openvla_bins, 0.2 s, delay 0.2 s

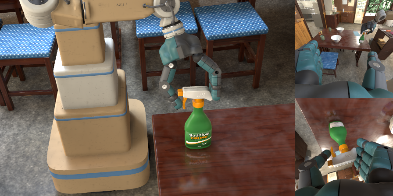R 138 -10 1144, 34 92 20, 94 -32 -14, 83, tips 0 -57 180, 43 51 184, 14 51 184, -14 51 184, -43 51 184. L 344 -581 1552, 16 82 -55, -99 12 -12, 156, tips 0 97 180, 43 -93 183, 14 -93 183, -14 -93 183, -43 -93 183. Camera 1650, -6 -77 -63

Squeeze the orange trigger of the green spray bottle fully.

128 128 128 128 128 128 155 128 128 128 128 128 128 128 130 128 128 127 128 128 128 128 128 128 128 128 128 128 255 128 128 128 128 128 128 128 128 128 128 128 128 128 128 128
